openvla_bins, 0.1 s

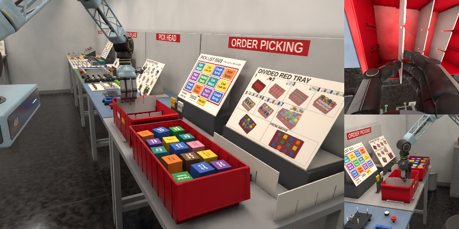R -241 -89 1349, 3 98 19, 42 16 -89, 0, tips 0 -11 175, 30 9 177, 0 9 178, -30 9 178. Base. Camera 508, 2 -95 -31

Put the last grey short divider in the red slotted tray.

128 138 131 128 128 128 0 128 128 128 128 128 128 128 128 128 128 128 128 128 128 128
